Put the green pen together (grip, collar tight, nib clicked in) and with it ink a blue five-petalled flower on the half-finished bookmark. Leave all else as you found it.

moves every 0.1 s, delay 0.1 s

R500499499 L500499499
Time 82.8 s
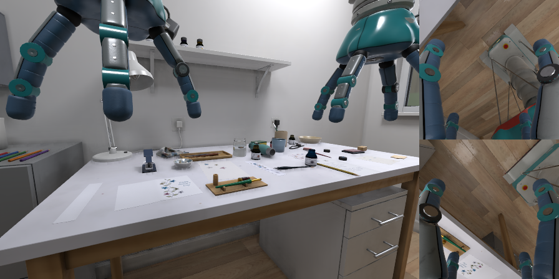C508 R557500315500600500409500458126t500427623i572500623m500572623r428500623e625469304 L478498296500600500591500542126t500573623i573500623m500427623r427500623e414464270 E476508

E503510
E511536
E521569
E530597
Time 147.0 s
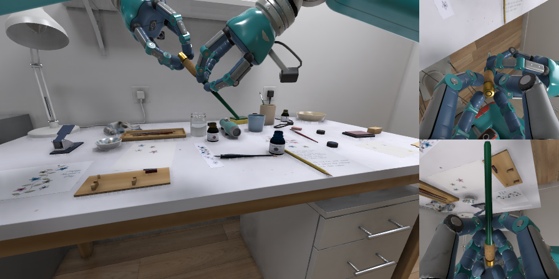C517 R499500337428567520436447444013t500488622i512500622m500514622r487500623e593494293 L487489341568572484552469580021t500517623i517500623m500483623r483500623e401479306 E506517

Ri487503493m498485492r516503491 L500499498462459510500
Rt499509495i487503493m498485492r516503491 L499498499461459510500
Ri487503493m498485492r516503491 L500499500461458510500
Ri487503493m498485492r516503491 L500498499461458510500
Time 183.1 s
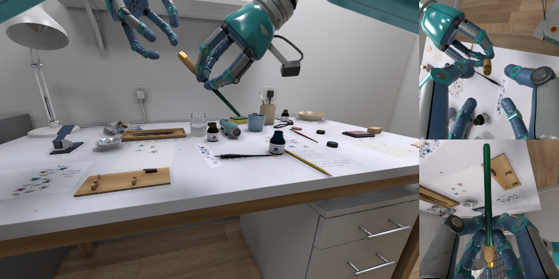C517 R499500337431570518433448447012t500487623i511500623m500513623r487500623e592492294 L476480344568571483465511407056t500535623i534500623m500465623r466500623e403484307 E506517

L476491505
L483493503
L491496501
L497498500
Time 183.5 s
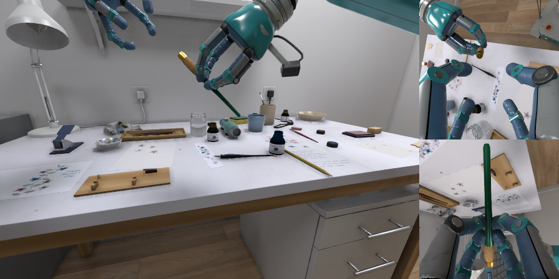C517 R499500337432570518433448447012t500487623i511500623m500513623r487500623e592492294 L465476346569571483465511407059t500536623i536500623m500464623r464500623e399481306 E506517

hold
hold
hold
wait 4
L500499499t500502501i503500501m500498501r496500501
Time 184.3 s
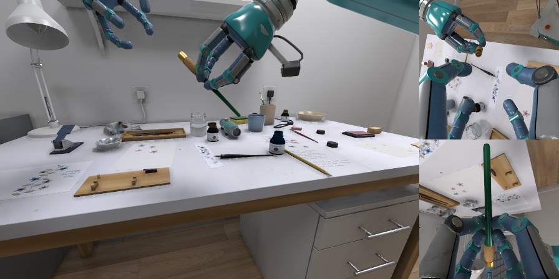C517 R499500337432570518433448447012t500487623i511500623m500513623r487500623e592492294 L465475346568571483465511407059t500536623i537500623m500464623r464500623e399481305 E506517

Lt500511503i514500501m500489503r484500502
Lt500522503i536500498m500477503r467500500
Lt500531500i548500491m500469500r448500487
Li540500489m500473498r459500487
Lt500516497i528500486r475500489
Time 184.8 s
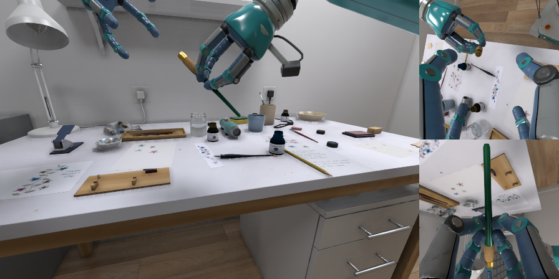C517 R499500337432570518433448447012t500487623i511500623m500513623r487500623e592492294 L465476347568571483465511407100t500557627i567500624m500444626r434500624e399481305 E506517

Li513500491m500493498r487500491
Li509500493r493500494
Lt500501499
R501499500502499500500 L500501498500500501500t500492499m500508499
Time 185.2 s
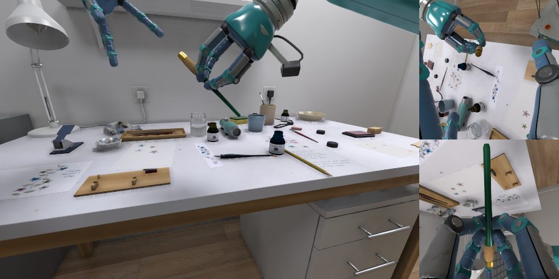C517 R499500337432570518433448447012t500487623i511500623m500513623r487500623e592492294 L465476347568571483465511407126t500573624i593500611m500428624r407500611e399481305 E506517

R502499500504497500500 L501506498500499502500t500488500m500512500
R504499501506494499500 L501511498500498503500t500489500
R504499502508492498500 L500514498499497505500t500491499m500510499
R505500502510490497500 L500518498498496506500t500493499m500510499
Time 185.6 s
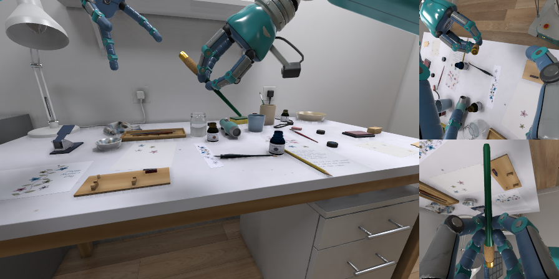C517 R500500337431570519435452441012t500487623i511500623m500513623r487500623e593492293 L465479346567573484466510406111t500562624i597500608m500438624r407500612e399482305 E506517

R505500502512488497500 L500521497498495508500t500494500m500511500
R505500502513486497500 L500525497498494510500t500495500m500512500
R505499503514486497500 L501526496498492512500t500494500m500512498
R505499503514486497500 L502528496497491513500t500493500m500512495
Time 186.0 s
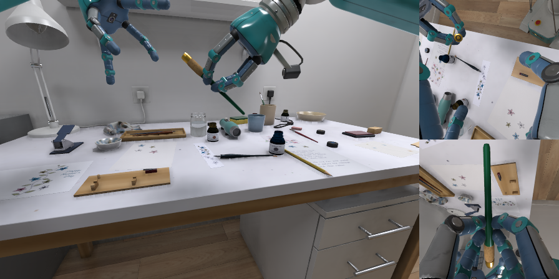C517 R502501339431570519445466424012t500487623i511500623m500513623r487500623e594492293 L465488346559580486472503404091t500554623i596500608m500450623r407500612e397485304 E506517

R505499502514486497500 L501527497498490513500t500492500m500512491
R504500501514486497500 L501526497498490513500t500492500m500513490
R504499501514486497500 L501525497499490513500t500492498m500512493
R504499502514486497500 L502525496499490513500t500491494m500511496
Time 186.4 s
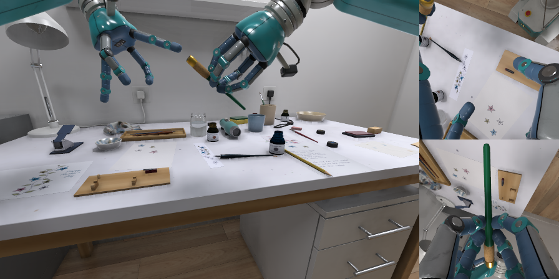C517 R504501340430569519462486409012t500487623i511500623m500513623r487500623e596493292 L465501345544589490487495401066t500545623i596500608m500466615r407500612e397486304 E506517

R504499502515486497500 L501525497500489513500t500490491m500510498
R504500502515486496500 L501525497500489513500t500489490m500513499
R505500501514487496500 L501525497501490512500t500490493e504499502
R505500502514487497500 L501524497501490511500t500492497m500505500e504499502
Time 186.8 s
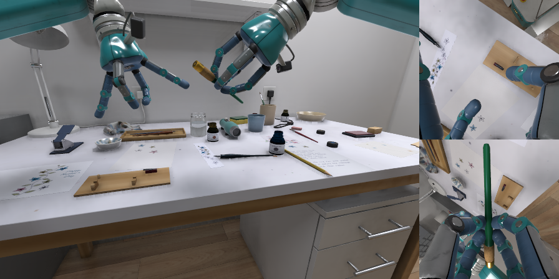C517 R506501341429568519481508402012t500487623i511500623m500513623r487500623e597493292 L465513344527596494504493400041t500533615i596500608m500478611r407500612e398488305 E506517

R504499502514487497500 L501523497501491510500t500494499m500504500e505502502
R504499502513487497500 L501523497501492509500t500495500e504505501
R504499501512488497500 L501521497501493507500t500495500
R504500501511489497500 L501519497501494506500t500494500
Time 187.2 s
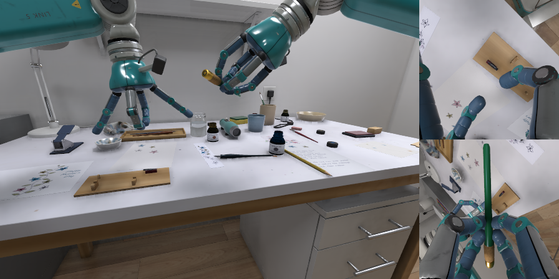C517 R508502343429567519501529404012t500487623i511500623m500513623r487500623e598493291 L465524343512599498518496402026t500524611i596500608m500485611r407500612e400488305 E506517

R503499501510490498500 L501517498501495505500t500494500
R503499502509492498500 L501515498501497504500t500495500
R503499502508493498500 L500514498501498503500
R503499501507494498500 L500512499t500499499i499500501m500504498r497500497
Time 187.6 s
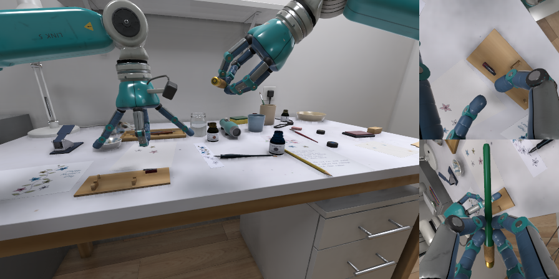C517 R510502343428567519516543411012t500487623i511500623m500513623r487500623e599494291 L465532342504600500526499403018t500517611i596500608m500486611r407500612e402491306 E506517

R503499500506494499500 L500510499t500498500i499500500m500500499r496500497
R503499500505495499500 L500507499m500499500
R503499501504496499500 L500506499i500500499m500498501
R501498500503498499500 L500504499i503500497r497500497
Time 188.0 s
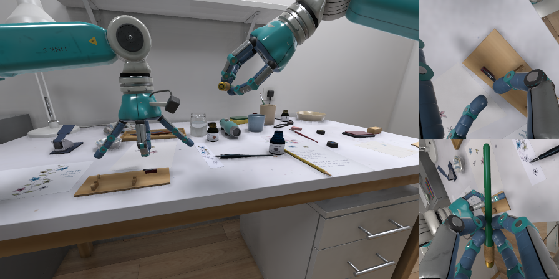C517 R511502344428567519525550417012t500487623i511500623m500513623r487500623e600494291 L465537342503600501527500404015t500515611i594500610m500487610r407500611e402493305 E506517

Li503500497
R500499499
Li503500497
Lr498500498
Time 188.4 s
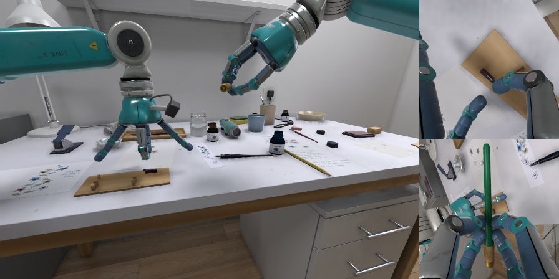C517 R511503344428567520527552419012t500487623i511500623m500513623r487500623e600494291 L465539342503600501526500404015t500514611i593500612m500486611r406500611e402494305 E506517

R500498499
L500499500
L503505501500501500500r498500498
L506511501501502499500
L504515500501502499500
Ri485501492m499483491r517501491 L501514499r498500498
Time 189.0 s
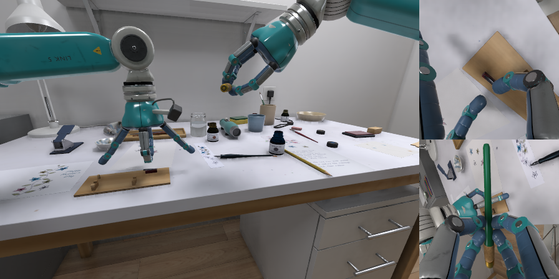C517 R511502345428567520526552419012t500487623i511500623m500513623r487500623e600494291 L467541343504600501525500403015t500514611i593500612m500486611r408500612e403495305 E506517

L499512499
Ri485501492m499483491r517501491 L499508500r498500498
Ri485501492m499483491r517501491 L499504499r498500498
Ri485501492m499483491r517501491 L500500499
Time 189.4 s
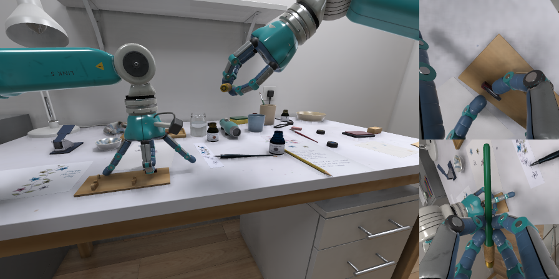C517 R511502344428567520526552419012t500487623i512500623m500513623r487500623e600494291 L467547343504600501524500403015t500514611i593500612m500486611r409500613e403498305 E506517

Ri485501492m499483491r517501491 Lr497500497
Ri485501492m499483491r517501491
Ri485501492m499483491r517501491 Lt500496500m500504500r494500495
Ri485501492m499483491r517501491 Lt500495500m500505500
Ri485501492m499483491r517501491 Lt500495500m500505500
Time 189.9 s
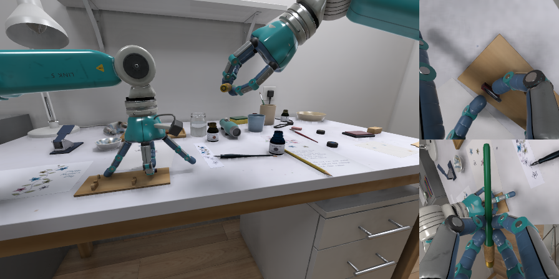C517 R511502344428567520526552419012t500487623i512500623m500513623r487500623e600494290 L467548343504600501524500403014t500514611i593500612m500486611r409500613e403498305 E506517

Ri485501492m499483491r517501491 Lt500495500m500505500
Ri485501492m499483491r517501491 Lt500495500m500505500
Ri485501492m499483491r517501491 Lt500495500m500505500r499500499
Ri485501492m499483491r517501491 Lt500498499m500502499
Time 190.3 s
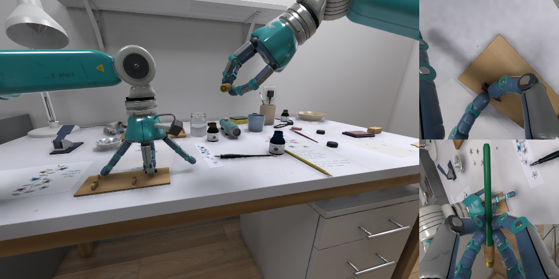C517 R511502344428567520526552419012t500487623i512500623m500513623r487500623e600494291 L467548343504600501524500403002t500507612i593500612m500492612r405500609e403498305 E506517

Ri485501492m499483491r517501491 Lt500497497i503500498m500505496r501500500
Ri485501492m499483491r517501491 Lt500496496i499500500m500507494r503500503
Ri485501491m499483491r517501490 Li497500502r505500504
Ri485501491m499483491r517501490 Li495500504m500508495r504500503
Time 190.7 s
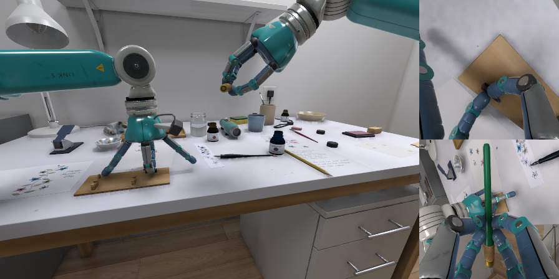C517 R511502344428567520526552419012t500487623i512500623m500513623r487500623e600494290 L467548343504600501524500403002t500507612i593500611m500492612r407500611e403498305 E506517

Ri485501491m499483491r517501490 Li495500504r504500503
Ri485501492m499483491r517501491 L500498499500500498500i494500504r504500503
Ri485501492m499483491r517501491 L499497499501500495500i495500504r505500503
Ri485501492m499483491r517501491 L499496499502500494500t500495496i495500503r504500503
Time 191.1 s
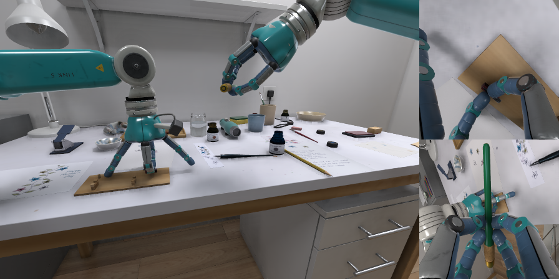C517 R511502344428567520526552419012t500487623i511500623m500513623r487500623e600494291 L467547343505600501524500403002t500507612i588500615m500492612r411500614e403498304 E506517

Ri485501492m499483491r517501491 L499496499502501494500
Ri485501491m499483491r517501490 L500497499501501495500i499500500m500508494r505500504
Ri485502491m499483491r517501490 L500497499501500496500i498500501r503500502
Ri485502491m499483491r517502490 L500494500
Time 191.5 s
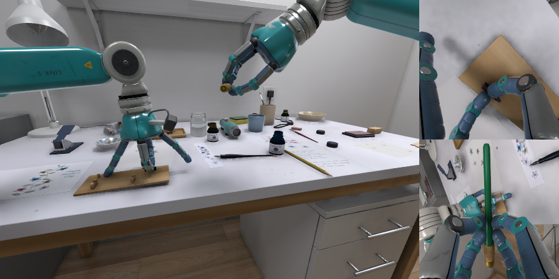C517 R511502344428567520526552419012t500487623i512500623m500513623r487500623e600494291 L466546343511599503524500403002t500507612i583500618m500492613r410500614e400498303 E506517

Ri485502492m499483491r517502491 L501490500i496500502r503500502
Ri485502492m499483491r517502491 L501486499
Ri485502492m499483491r517502491 L500485499
Ri485502491m499483491r517502490 L500489499
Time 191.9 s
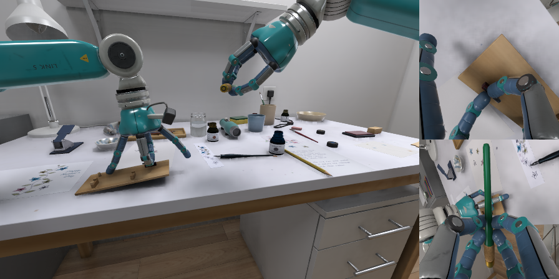C517 R511503345428567520526552419012t500487623i512500623m500513623r487500623e600494290 L467542343513599504524501403000t500506611i580500620m500494611r415500618e399497303 E506517

Ri485502491m499483491r517502490
Ri485502491m499483491r517502490
Ri485502492m499483491r517502491
Ri485502492m499483491r517502491 L499497499
Ri485502492m499483491r517502491 L499489499499498500500
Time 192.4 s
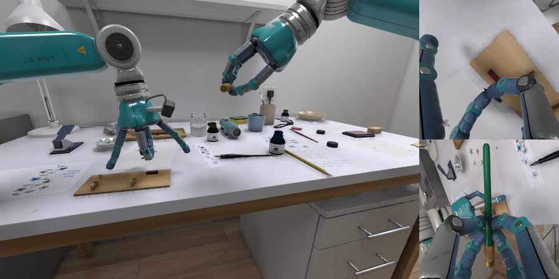C517 R511502344428567520526552419012t500487623i511500623m500513623r487500623e600494290 L467540343514599504524501403000t500506611i579500620m500494611r416500618e399496303 E506517

Ri485502491m499483491r517502490 L500479500498493499500
Ri485502491m499483490r517502490 L501476499497483497500
Ri485502491m499483490r517502490 L501478498495475496500
Ri485502492m499483491r517502491 L501481496493470495500
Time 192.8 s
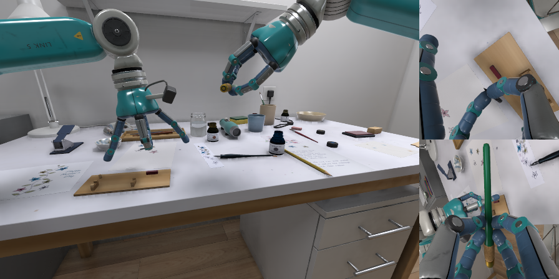C517 R511502344428567520526552419012t500487623i511500623m500513623r487500623e600494291 L467533343516599503536497407000t500506611i579500620m500494611r416500618e398493304 E506517

Ri485502492m499483491r517502491 L503483494492468495500
Ri485502492m499483491r517502490 L504486492492467495500
Ri485502491m499483491r517502490 L504487492491467496500
Ri485502491m499483491r517502490 L504489492490468496500
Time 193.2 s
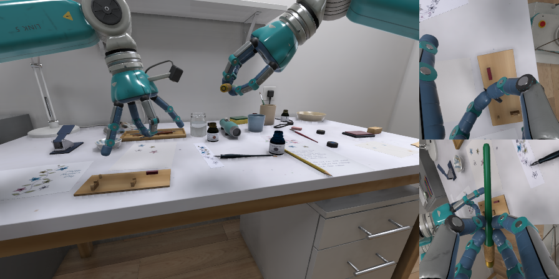C517 R511502344428567520526552419012t500487623i512500623m500513623r487500623e600494290 L468527341522598501573484434000t500506611i579500620m500494611r416500618e397492303 E506517

Ri485502491m499483491r517502490 L504489491490468496500e499504499
Ri485502492m499483491r517502491 L504490491490468496500
Ri485502492m499483491r517502490 L505490492489468496500
Ri485502492m499483491r517502490 L505490492488468496500
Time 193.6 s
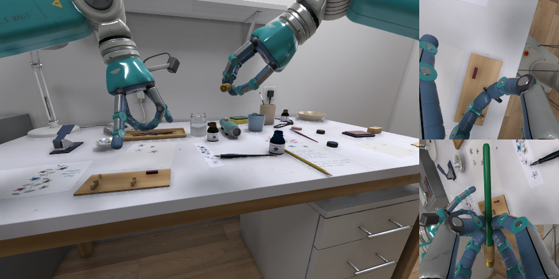C517 R511502344428567520526552419012t500487623i511500623m500513623r487500623e600494291 L470522337528596499594473478000t500506611i579500620m500494611r416500618e396493303 E506517

Ri485502491m499483490r517502490 L504491492488468497500
Ri485502491m499483491r517502490 L503491492488469497500
Ri485502491m499483491r517502490 L504491492487469497500
Ri485502492m499483491r517502490 L504491492486469497500
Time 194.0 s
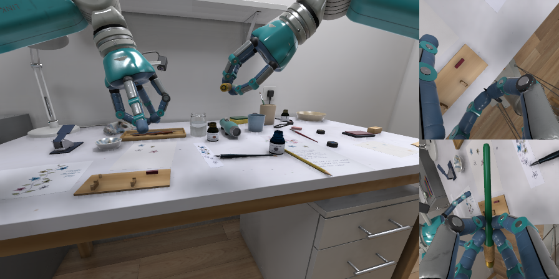C517 R511502344428567520526552419012t500487623i511500623m500513623r487500623e600494291 L472519334534594497591468528000t500506611i579500620m500494611r416500618e395493302 E506517

Ri485502492m499483491r517502490 L504491493486469497500
Ri485502492m499483491r517502490 L504491493486469497500
Ri485502491m499483490r517502490 L504491492485470498500
Ri485502491m499483490r517502490 L504491492484470498500
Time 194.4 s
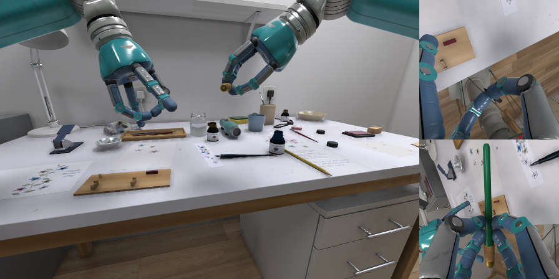C517 R511502344428567520526552419012t500487623i512500623m500513623r487500623e600494291 L474515331540591495566475571000t500506611i579500620m500494611r416500618e394493302 E506517

Ri485502491m499483490r517502490 L504490493484470498500
Ri485502492m499483491r517502490 L504490493483471498500
Ri485502492m499483491r517502490 L504491492483471499500
Ri485502492m499483491r517502490 L504491492483471499500
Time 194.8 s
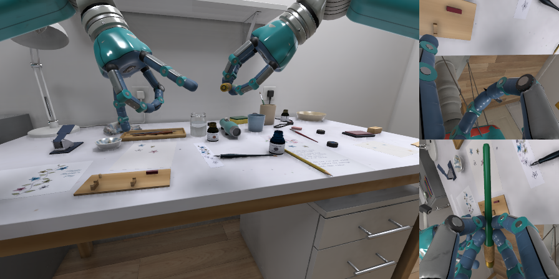C517 R511502344428567520526552419012t500487623i511500623m500513623r487500623e600494291 L476512328546588492528494596000t500506611i579500620m500494611r416500618e393492301 E506517

Ri485502491m499483491r517502490 L504491492482471499500
Ri485502491m499483491r517502490 L504491492481471499500
Ri485502491m499483490r517502490 L504490492481472499500
Ri485502492m499483491r517502491 L504490492481472499500e499501499
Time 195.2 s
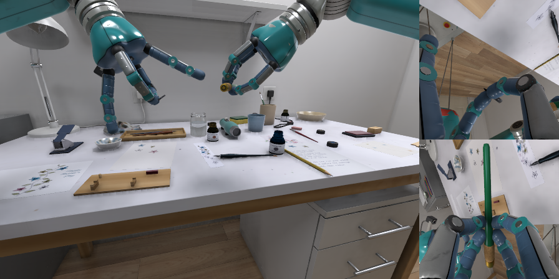C517 R511502345428567520526552419012t500487623i511500623m500513623r487500623e600494291 L478508325551585490485520597000t500506611i579500620m500494611r416500618e392491301 E506517

Ri485502492m499483491r517502490 L504490492480472500500
Ri485502492m499483491r517502490 L505490491479473500500
Ri485502491m499483490r517502490 L506490491479473500500
Ri485502491m499483490r517502490 L508492491479474500500
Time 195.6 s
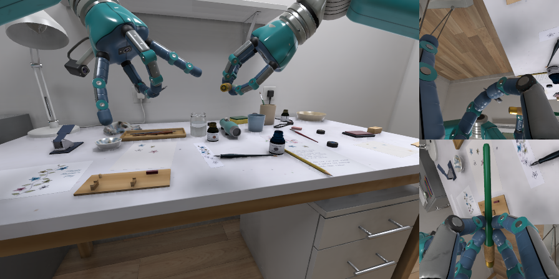C517 R511502345428567520526552419012t500487623i512500623m500513623r487500623e600494291 L480505322557582488449546573000t500506611i579500620m500494611r416500618e391491300 E506517

Ri485502491m499483490r517502490 L510494491479474500500
Ri485502492m499483491r517502490 L513496492479475501500m500506496
Ri485502492m499483491r517502490 L516498492479476501500
Ri485502492m499483491r517502490 L518501494481479501500
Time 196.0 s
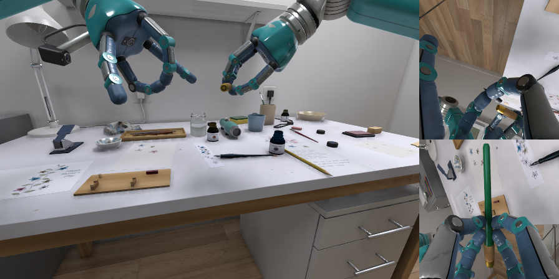C517 R511502344428567520526552419012t500487623i511500623m500513623r487500623e600494291 L485502319562578486428562531000t500506611i579500620m500494611r415500618e391490300 E506517

Ri485502491m499483490r517502490 L520502496484483500500
Ri485502491m499483490r517502490 L525502499491490500500
Ri485502491m499483490r517502490 L528501502
Ri485502492m499483491r517502490 L525500503
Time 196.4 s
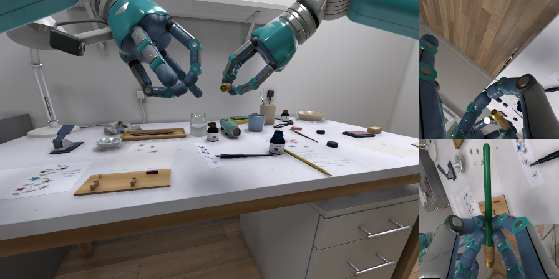C517 R511502344428567520526552419012t500487623i511500623m500513623r487500623e600494291 L494503317565575485424565498000t500506611i579500620m500494611r415500618e396490303 E506517

Ri485502492m499483491r517502490 L518499503
Ri485502492m499483491r517502490 L509499502
Ri485502491m499483490r517502490 L503499500
Ri485502491m499483490r517502490
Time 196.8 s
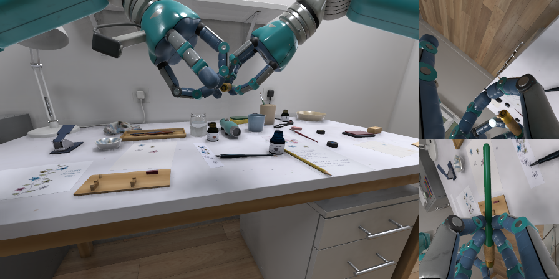C517 R511502344428567520526552419012t500487623i512500623m500513623r487500623e600494291 L502504319565575485424565498000t500506611i579500620m500494611r415500618e404490306 E506517

Ri485502491m499483490r517502490
Ri485502492m499483491r517502490
Ri485502492m499483491r517502490
Rt500513493i482502490m499481489r519502488
Rt500514491i480502487m499478486r522502486
Rt500515491i479502487m499477486r522502486
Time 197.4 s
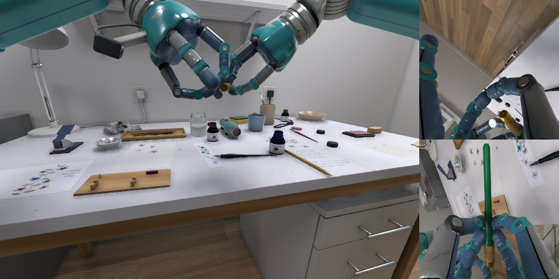C517 R511502344428567520526552419012t500487623i512500623m500513623r487500623e600494291 L502504319565575485424565498000t500506611i579500620m500494611r415500618e404490307 E506517

Ri479502487m499477486r522502486
Ri479502487m499477486r522502486
Ri479502487m499477486r522502486
Ri479502487m499478486r522502486
Ri479502487m499478487r522502486 L500498500
Rt500514492i479502487m499478487r522502486 L503497503
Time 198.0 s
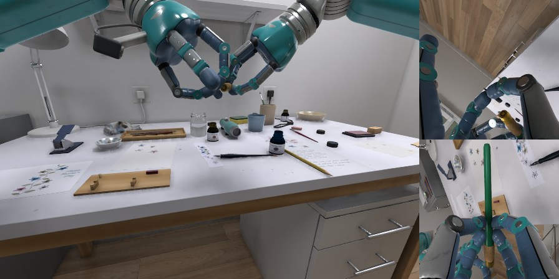C517 R511502344428567520526552419011t500488622i511500623m500513623r487500623e600494291 L502504319565575485424565498000t500506611i579500620m500494611r415500618e404490306 E506517

Ri479502487m499477486r522502486 L506496507499499500500
Ri479502487m499477486r522502486 L507496508
Ri479503487m499477486r522502486 L505496508
Ri479503487m499478486r522503486 L503497505
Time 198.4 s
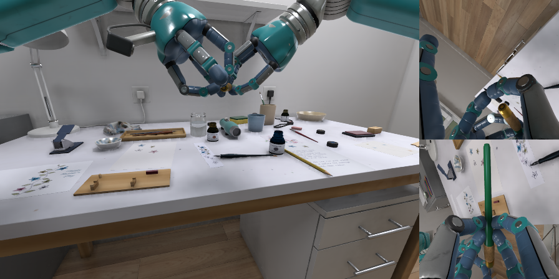C517 R511502344428567520526552419012t500488622i511500623m500513623r487500623e600494291 L504503322565574485424565497000t500506611i579500620m500494611r415500618e406489307 E506517

Ri479503487m499478486r522503486
Ri479503487m499478486r522503486 L500499499
Ri479503487m499478486r522503486
Ri479503487m499477486r522503486
Ri479503487m499477486r522503486
Ri479503487m499478486r522503486
Ri479503487m499478486r522503486 L500499501
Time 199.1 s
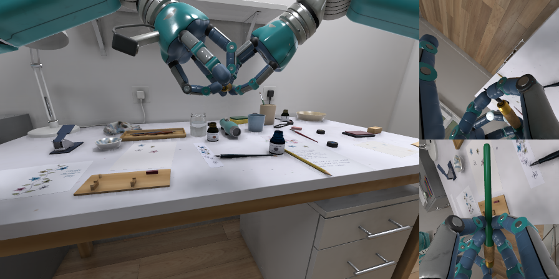C517 R511502344428567520526552419012t500488622i511500623m500513623r487500623e600494291 L505503323565574485424565497000t500506611i579500620m500494611r415500618e407489308 E506517

Ri479503487m499478486r522503486 L500499504
Ri479503487m499477486r522503486 L501499504
Ri479503487m499477486r522503486 L501498504
Ri479503487m499478486r522503486 L501498503
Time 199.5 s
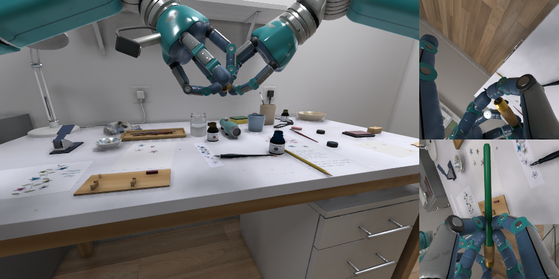C517 R511502344428567520526552419012t500488622i511500623m500513623r487500623e600494291 L505503325565574485424565497000t500506611i579500620m500494611r415500618e408489308 E506517

Ri479503487m499478486r522503486 L501498503
Ri479503487m499478487r522503486 L500499502
Ri479503487m499478487r522503486 L500499502
Ri479503487m499478487r522503486
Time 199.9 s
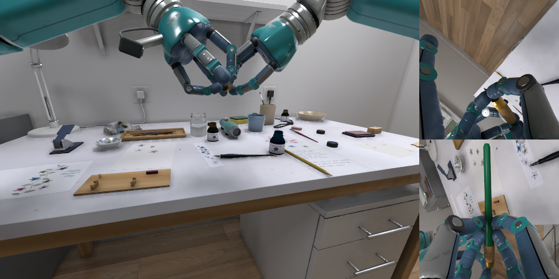C517 R511502345428567520526552419012t500488622i511500623m500513623r487500623e600494291 L505503326565574485424565497000t500506611i579500620m500494611r415500618e409488308 E506517

Ri479503486m499478486r522503486 L499499501
Ri479503486m499478486r522503486
Ri479503487m499478486r522503486 L500498501
Ri479503487m499478486r522503486 L500498501
Ri479503487m499478486r522503486
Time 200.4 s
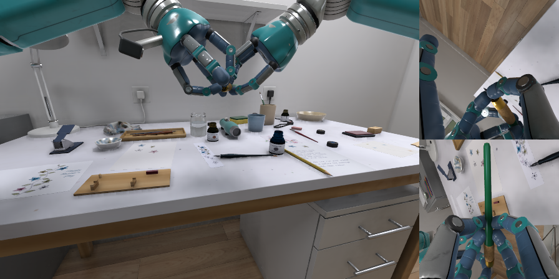C517 R511502345428567520526552419012t500488622i511500622m500513623r487500623e600494291 L505503327565574484424565497000t500506611i579500620m500494611r415500618e409489308 E506517

Ri479503487m499478486r522503486
Ri479503487m499478486r522503486 L500498501i502500499r497500498
Ri479503487m499478486r522503486 L501498502i503500498r496500497
Ri479503487m499478486r522503486 L501498503i504500498
Ri479503487m499478487r522503486
Ri479503487m499478487r522503486 L500498503i503500499
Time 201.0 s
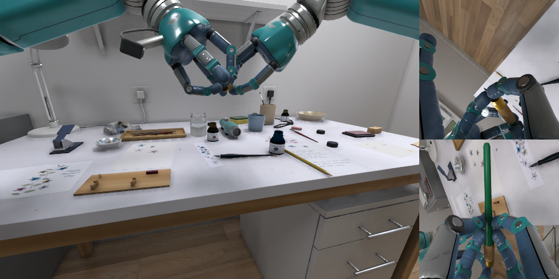C517 R512502345428567520526552419012t500488622i511500623m500513623r487500623e600494291 L505503327565574484424565497000t500506611i581500619m500494611r413500616e409488308 E506517

Ri479503487m499478487r522503486 Lr497500498
Ri479503486m499478486r522503486
Ri479503486m499478486r522503486 Li501500499
Ri479503486m499478486r522503486 Li502500498
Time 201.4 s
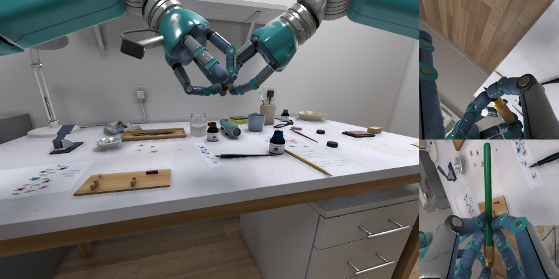C517 R512502345428567520526552419011t500488622i511500623m500513623r487500623e600494291 L505503327565574484424565497000t500506611i585500618m500494612r412500616e409488308 E506517

Ri479503486m499478486r522503485
Ri479503486m499478486r522503485 Li499500500
Ri479503486m499478486r522503486
Ri479503486m499478486r522503486
Ri479503486m499478486r522503486
Ri479503486m499478486r522503486
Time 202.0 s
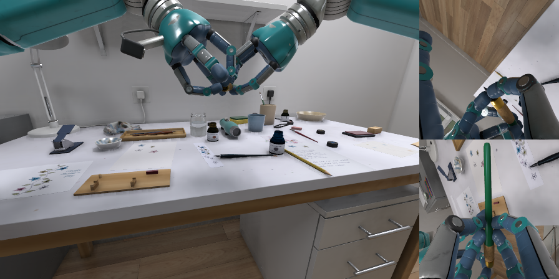C517 R512502345428567520526552419011t500488622i511500623m500513623r488500623e600494291 L505503327565574484424565497000t500506611i584500617m500494612r411500614e409488308 E506517

Ri479503486m499478486r522503486 L500498502
Ri479503486m499478486r522503486 L500498503
Ri479503486m499478486r522503486
Ri479503486m499478486r522503486
Ri479503486m499478486r522503486
